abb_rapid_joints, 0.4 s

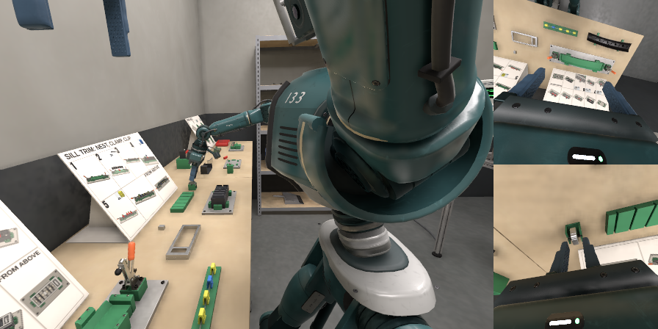R joints 93 81 -108 89 -92 57 -171, 468 -513 60, 30 0 -95, 0 100 0, 26. L joints 141 43 -96 93 131 -115 57, 359 211 456, 0 0 -100, 0 100 0, 110. Torso joints 415. Base. Camera 193 468 386, 3 -96 -27, -100 -2 -2
T_ROB_R: MoveAbsJ [92.6,81.4,-107.9,89.4,-92.3,57.2,-170.9], vmax, fine, tool0;
T_ROB_R: g_MoveTo 26.0;
T_ROB_L: MoveAbsJ [140.8,43.3,-96.2,93.3,130.7,-115.2,57.4], vmax, fine, tool0;
T_ROB_L: g_MoveTo 110.0;
Set_torso [415.5];
Set_base [0.0,0.0,0.0];

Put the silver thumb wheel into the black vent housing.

T_ROB_R: MoveAbsJ [91.0,81.1,-108.3,88.7,-92.0,54.8,-171.3], vmax, fine, tool0;
T_ROB_R: g_MoveTo 22.1;
